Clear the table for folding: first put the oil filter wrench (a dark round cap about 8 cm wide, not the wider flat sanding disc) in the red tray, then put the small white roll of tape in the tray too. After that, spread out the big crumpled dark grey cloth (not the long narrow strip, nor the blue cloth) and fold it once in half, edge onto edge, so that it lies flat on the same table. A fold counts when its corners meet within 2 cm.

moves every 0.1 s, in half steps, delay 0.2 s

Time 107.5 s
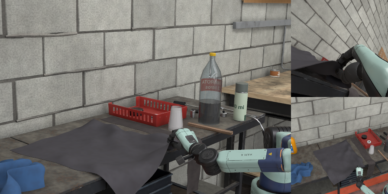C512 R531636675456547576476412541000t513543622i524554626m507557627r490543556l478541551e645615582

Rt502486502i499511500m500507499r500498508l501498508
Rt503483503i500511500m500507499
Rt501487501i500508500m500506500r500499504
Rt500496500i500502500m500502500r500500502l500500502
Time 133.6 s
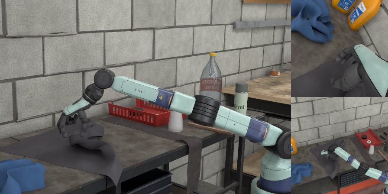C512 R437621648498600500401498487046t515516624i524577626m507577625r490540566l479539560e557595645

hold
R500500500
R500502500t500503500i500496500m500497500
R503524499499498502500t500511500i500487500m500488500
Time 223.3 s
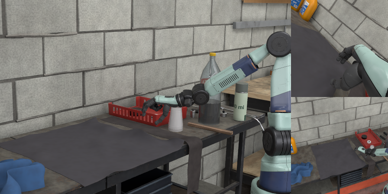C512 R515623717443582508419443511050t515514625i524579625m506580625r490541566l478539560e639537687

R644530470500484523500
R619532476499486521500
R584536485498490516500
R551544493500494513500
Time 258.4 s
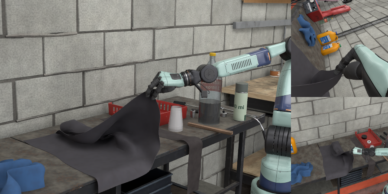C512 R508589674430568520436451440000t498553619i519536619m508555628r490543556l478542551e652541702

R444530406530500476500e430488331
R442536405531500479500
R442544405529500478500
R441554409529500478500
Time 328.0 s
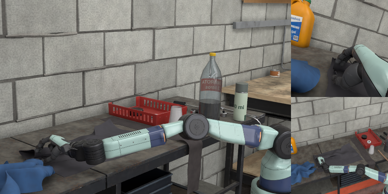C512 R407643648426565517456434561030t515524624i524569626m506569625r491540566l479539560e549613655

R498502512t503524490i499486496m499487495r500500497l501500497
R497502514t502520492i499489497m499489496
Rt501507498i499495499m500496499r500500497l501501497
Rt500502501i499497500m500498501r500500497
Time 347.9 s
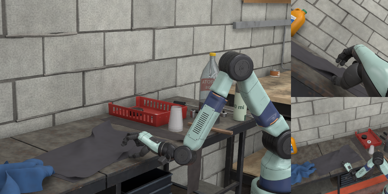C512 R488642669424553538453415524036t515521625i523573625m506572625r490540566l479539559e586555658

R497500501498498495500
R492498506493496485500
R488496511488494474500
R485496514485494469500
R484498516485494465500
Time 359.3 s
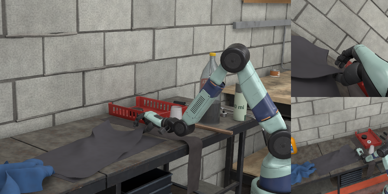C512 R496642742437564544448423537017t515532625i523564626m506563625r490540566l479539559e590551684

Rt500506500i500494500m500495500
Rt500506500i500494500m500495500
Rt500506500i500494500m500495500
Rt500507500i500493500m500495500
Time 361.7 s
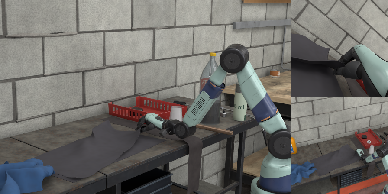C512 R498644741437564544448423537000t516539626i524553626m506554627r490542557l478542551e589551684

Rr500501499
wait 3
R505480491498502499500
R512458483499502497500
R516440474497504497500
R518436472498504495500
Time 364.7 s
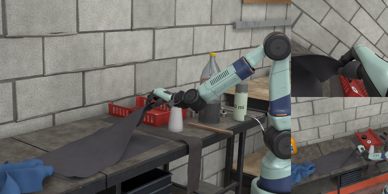C512 R508612724446571546446429546000t516540626i525553626m506554627r490543556l478542551e627537674

R534552501503496503500
R536558500502496505500
R536562500504494506500
R536560500502494505500
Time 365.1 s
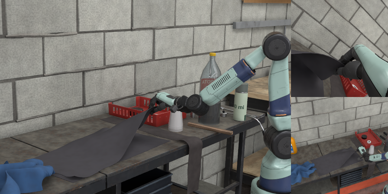C512 R512619724444569546447428544000t516540626i525553626m506554627r490543556l478542551e625538674

R534556501503494503500
R529550502501496503500
R523548500501498503500
R521544501501498503500
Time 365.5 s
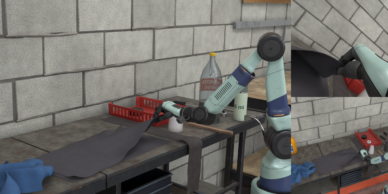C512 R517628724441567546447426541000t516540626i525553626m506554627r490543556l478542551e620538675

R519544500501498503500
R519544500501498503500
R519544500501498503500
R517540500501498503500
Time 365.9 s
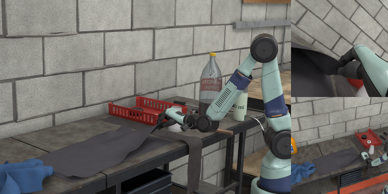C512 R521635724440566545448424540000t516540626i525553626m506554627r490543556l478542551e613540675

R513528500
R506516500
hold
hold
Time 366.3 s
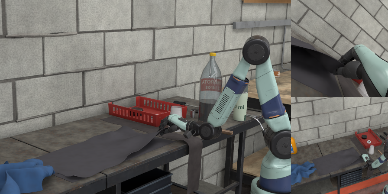C512 R523640724439565545448424539000t516540626i525553626m506554627r490543556l478542551e608542676

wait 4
R509500499500502500500
R517502500
R524502498501504498500
R526504499501506498500
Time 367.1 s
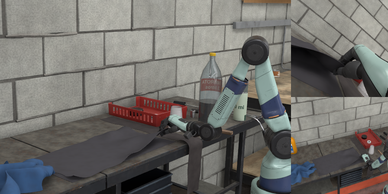C512 R523640724439565546449424539000t516540626i525553626m506554627r490543556l478542551e607542676

R524506498499506497500
R522510499
R517512500497504497500
R515514499
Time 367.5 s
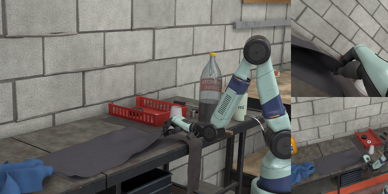C512 R527641724441565547449424540000t516540626i525553626m506554627r490543556l478542551e608542676

R509512499
hold
R502502501
hold
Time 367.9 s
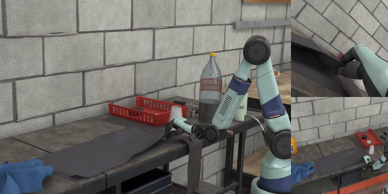C512 R529643724442566548449425542000t516540626i525553626m506554627r490543556l478542551e608542675

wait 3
R501500503500502500500
R504502506
R506502508
R507502509500502500500
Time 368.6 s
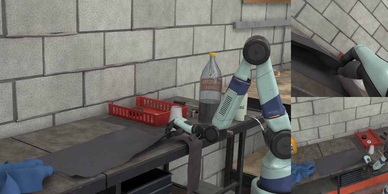C512 R530643724443566548449425542000t516540626i525553626m506554627r490543556l478542551e608542675

R507502509
R507502509500502500500
hold
hold
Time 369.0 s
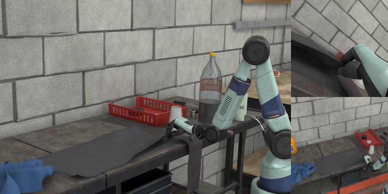C512 R531644726443566549449425543000t516540626i525553626m506554627r490543556l478542551e607542676

R501500503
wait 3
Rt504541480i494480491m498481489
R499498502t501524490i498494498m499492494r500500503l501499502
R497496501t499499497i499507499m500507497r500499504l501498506
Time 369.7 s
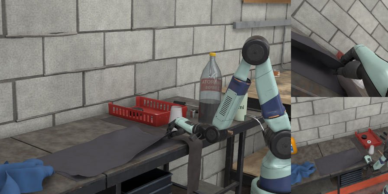C512 R531644727443566549449425543000t516540626i525553626m506554627r490543556l478542551e607542676

R497494503t498486498i499513499m499514498r500498508l500498505
R497494503t499483498i499516499m500514500r500499504l500499503
R497494503t499485500i500511499m500509501l500500502
R497496503t500495500i500504499m500502500r500500502
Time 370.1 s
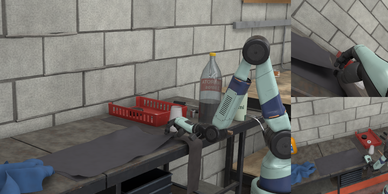C512 R531643727443566549449425543014t515534624i524562626m506564624r490541562l479539556e608542676

R497496503i500499500l500500502
R497496503m500499500r500500502
R497496503r500500502l500500502
hold
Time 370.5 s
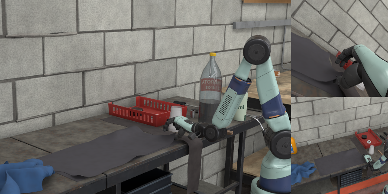C512 R530643727443566549449425543029t515525624i524569625m506569625r490541565l478539558e608542676

Rl501500501
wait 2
R506500494
R513500488
R519500483
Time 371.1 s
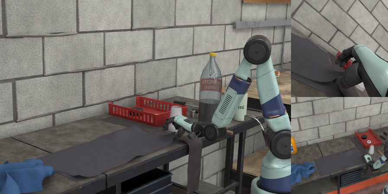C512 R530642728443566549449425543028t515525624i523568626m506568625r490541566l479539560e609541676

R519500481
R520500479
R522500480
R522500480
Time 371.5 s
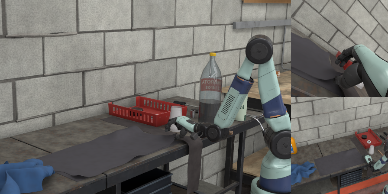C512 R533642725443566549449425543028t515525624i523568626m506568625r490541566l479539560e610541676

R521502482
R519502481
R519500481
R519500481
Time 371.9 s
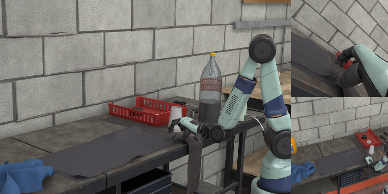C512 R537642722443566549449425543028t515525624i523568626m506568625r490541566l479539560e613540675

R519498481
R516492480
R512482479
R505466474
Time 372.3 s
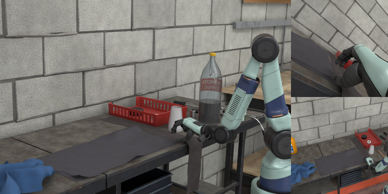C512 R539642719443566549449425543028t515525624i523568626m506568625r490541566l479539560e615540674

R499454472
R497446471
R497448473
R498464480
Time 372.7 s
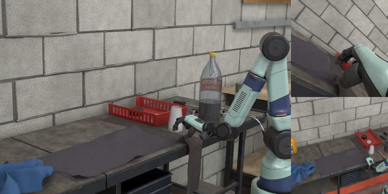C512 R540637715443566549449425543028t515525624i523568626m506568625r490541566l479539560e623538674

hold
R499494496
hold
hold
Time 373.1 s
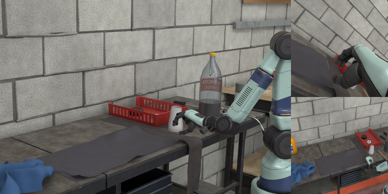C512 R540631712443566549449425543028t515525624i523568626m506568625r490541566l479539560e634536674

hold
Rt504502500i501505500m500501500
Rt528515497i501519501m500513504r500498505l500499501
Rt547535485i503547493m500542503r498509534l499500516
Rt546552469i502564475m499569487r493551553l492520539
Rt520559457i501550474m498565476r493596530l482563537
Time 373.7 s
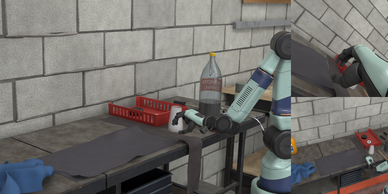C512 R540631712443566549449425543030t524528624i524575626m506572626r490540567l479539560e635536674

Rt494548462i500524483m498540476r495588500l480577511
Ri500509491m499516486l487561486
Rt489511493i500505495m500506493l498527483
Rt495503500m500503497r500508492l501509491
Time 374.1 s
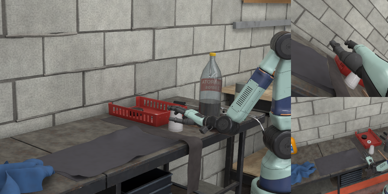C512 R540631712443566549449425543035t568593581i526638602m505647609r483625613l462595604e635536674

R483502505496498494500
R458506511490496486500r500505495
R428510519484492479500
R405514522480490474500
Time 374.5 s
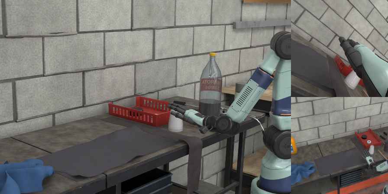C512 R540631712444567548449426543030t556604574i526643597m504653602r483642599l460620588e635536674

R391516525479488469500
R387518526478488467500
R384518527476488466500
R386518528476488466500
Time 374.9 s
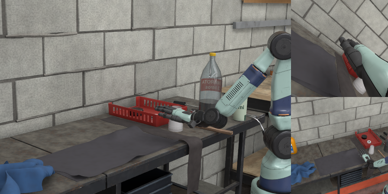C512 R527634715451578539438438547030t556604575i526643597m504653602r483645597l460621588e630537674

R396516525478490471500
R417512517482492479500
R438510512486494485500
R451508508489494488500
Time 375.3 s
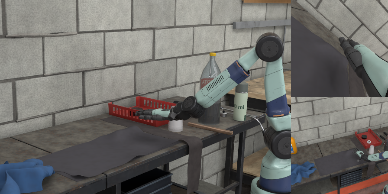C512 R509638719466590526425457550030t556604575i526643597m504653602r483645597l460621588e618539674

R454508509491494488500e459514507
R454508509491494488500e468510542
R453520513493496491500e467514565
R452532515493496491500e456520559
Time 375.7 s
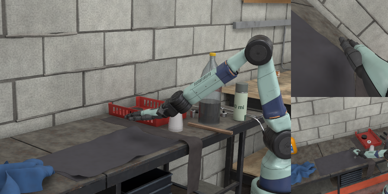C512 R500640721473595518420468550030t556604575i526643597m504653602r483645597l460621588e608542672

R455548514e441526528
R463554515e435530498
R473554510e443526486
R485546505e456522487
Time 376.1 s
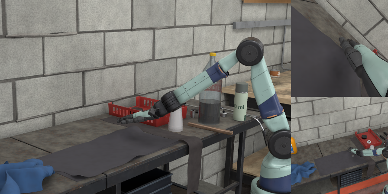C512 R492645723478597513417474549030t556604575i526643597m504653602r483645597l460621588e599546681

R492538504e471516498
R497534501e481512512
R499534502e486510523
R500532500e490508528
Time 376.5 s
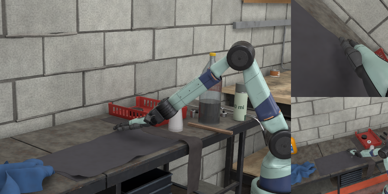C512 R490652724478597513417475549030t556604575i526643597m504653602r483645597l460621588e594548679

hold
hold
hold
hold
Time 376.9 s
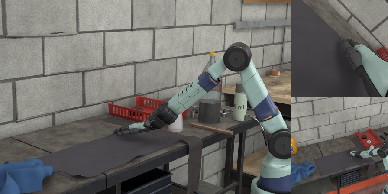C512 R490658724478597513417474549030t556604575i526643597m504653602r483645597l460621588e592550683

R500498500
R502482501
R502460501
R503446503e519486452
R504442508e530482481
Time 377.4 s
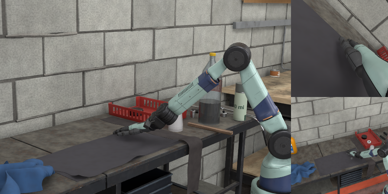C512 R490657724478597513417474549030t556604575i526644597m504653602r483645597l460621588e592550683

R515454522e536482513
R527466537
R540482550
R545492558
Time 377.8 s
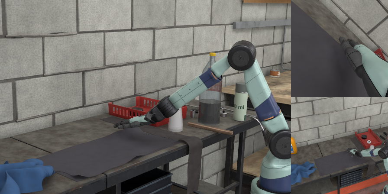C512 R490649725478597513417474549030t556604575i526644597m504653602r483645597l460621588e596547678

R547500559e510496497
R542500555e498500482
R529500538e494502481
hold
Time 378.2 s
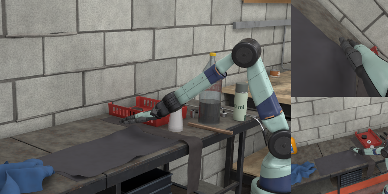C512 R497647734478597513417474549030t556604575i526644597m504653602r483645597l460621588e600545681

hold
hold
hold
R498520495
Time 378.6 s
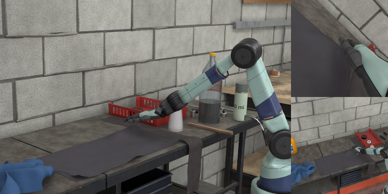C512 R501647739478597513417474549030t556604575i526644597m504653602r483645597l460621588e599545679

R494536492
R490550486
R491548488
R494544492
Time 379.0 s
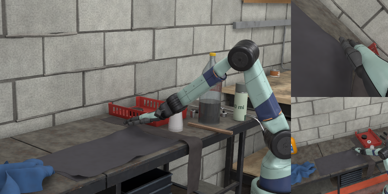C512 R500650738478597513417475549030t556604575i526644597m504653602r483645597l460621588e596547675

R498538495
R499532497
R500528500
R500520500
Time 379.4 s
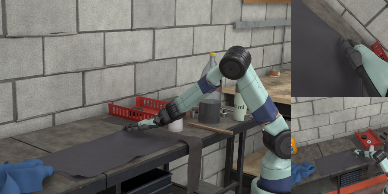C512 R499657736478597513417474549030t556604575i526644597m504653602r483645597l460621588e587553666

hold
hold
R500502500
hold
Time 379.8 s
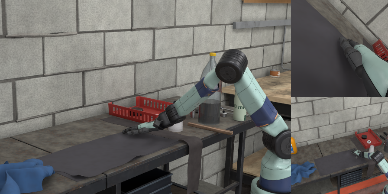C512 R499660736478597513417474549030t556604575i526644597m504654602r483645597l460621588e583556663

hold
R500486500
R500470500m500499501
R500458500e547464536
R503456497e552462540
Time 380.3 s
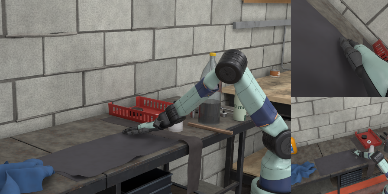C512 R499659736478597513417474549030t556604575i526644597m504654602r483645597l460621588e584555664

R509458493
R517462483499498497500
R533468461498498495500
R551474440496496492500e603450551
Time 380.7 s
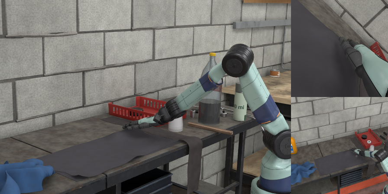C512 R500653736478597513417474549029t556604575i526644597m504653602r483645597l460621588e590550668

R566476421494494492500e620450557
R574478416494492492500e622456556
R576478410495492490500
R576482410495492490500
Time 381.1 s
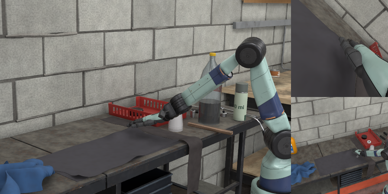C512 R508648726481598510415479548029t556604575i526644597m504653602r483645597l460621588e610541678

R569486418495494490500
R560490432494494492500
R539494456
hold
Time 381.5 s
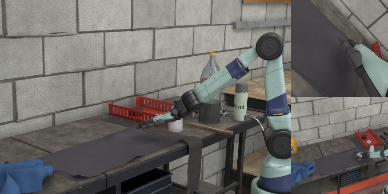C512 R519645714485599508412483545029t556604575i526644597m504653602r483645597l460621588e623538680

R505502491499500497500
hold
hold
R500500500
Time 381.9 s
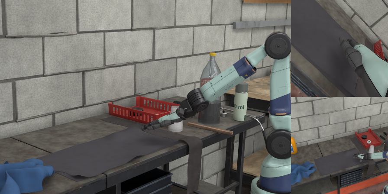C512 R524644709487599506411486544029t556604575i526644597m504653602r483645597l460621588e629537679

hold
hold
R512484513500510500500
R527470525499520497500
R539456535499528497500
